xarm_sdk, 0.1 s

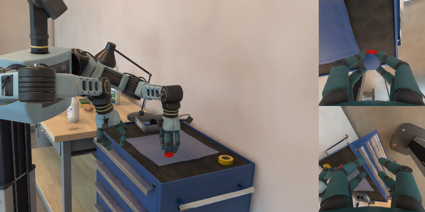R 367 -41 172, 18 25 -95, -92 -31 -26, 28, tips 19 -22 131, 19 22 131, -19 22 131, -19 -22 131. L 519 150 103, 1 0 -100, 54 -84 1, 21, tips 19 18 131, 19 -20 131, -19 -18 130, -19 17 131. Camera 852 -1250 707, -25 92 -29, 96 28 5
right.set_servo_cartesian([367.3, -40.9, 172.1, -164.9, 10.1, -68.5])
right.set_gripper_position(215)
right.move_thumb(18.6, -22.1, 131.2)
right.move_index(18.6, 22.3, 131.4)
right.move_middle(-18.6, 22.3, 131.4)
right.move_ring(-18.6, -22.3, 131.4)
left.set_servo_cartesian([519.1, 150.2, 102.5, 179.7, -0.6, 32.5])
left.set_gripper_position(164)
left.move_thumb(19.1, 18.0, 130.6)
left.move_index(18.6, -19.7, 130.9)
left.move_middle(-18.6, -18.3, 130.5)
left.move_ring(-18.6, 16.8, 130.7)

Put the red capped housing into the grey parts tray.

right.set_servo_cartesian([367.1, -40.4, 172.2, -164.8, 10.0, -68.5])
right.set_gripper_position(211)
right.move_thumb(18.6, -21.4, 131.3)
right.move_index(18.6, 22.2, 131.4)
right.move_middle(-18.6, 22.2, 131.4)
right.move_ring(-18.6, -22.2, 131.4)
left.set_servo_cartesian([489.3, 204.5, 115.7, 179.9, -0.2, 33.3])
left.set_gripper_position(49)
left.move_thumb(18.0, 9.0, 127.5)
left.move_index(18.6, -4.4, 125.4)
left.move_middle(-18.6, -6.1, 125.9)
left.move_ring(-18.6, 3.8, 126.0)
